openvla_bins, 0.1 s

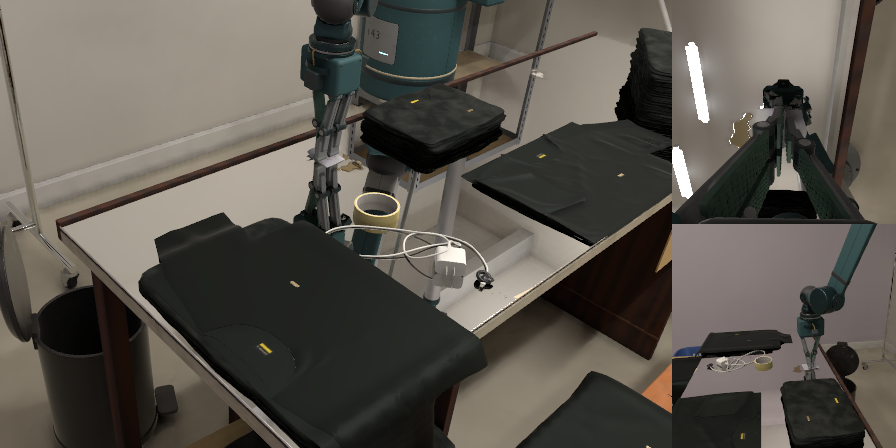R -23 -159 1493, -7 82 56, -68 -45 57, 2. Camera 1471, 7 -83 -55

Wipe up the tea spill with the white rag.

129 129 126 128 128 128 0
